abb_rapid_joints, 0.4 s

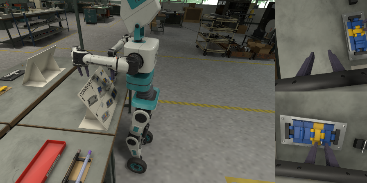R joints 86 41 -101 124 -100 80 -104, 346 -139 48, 0 0 -100, 14 -99 0, 26. L joints 96 14 -103 69 107 -67 -29, 556 -2 113, 4 -26 -96, -99 -16 0, 51. Torso joints 406. Base. Camera -179 1039 736, 19 -82 -55, -97 -25 5
T_ROB_R: MoveAbsJ [86.3,41.3,-101.4,124.2,-100.4,80.1,-104.1], vmax, fine, tool0;
T_ROB_R: g_MoveTo 25.8;
T_ROB_L: MoveAbsJ [95.8,13.6,-103.4,69.2,107.0,-67.1,-28.5], vmax, fine, tool0;
T_ROB_L: g_MoveTo 50.6;
Set_torso [406.4];
Set_base [0.0,0.0,0.0];

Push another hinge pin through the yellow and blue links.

T_ROB_R: MoveAbsJ [88.9,52.3,-100.2,127.1,-97.4,81.4,-112.8], vmax, fine, tool0;
T_ROB_L: MoveAbsJ [95.8,13.5,-103.4,69.2,107.0,-67.1,-28.5], vmax, fine, tool0;
Set_base [0.1,0.0,0.0];
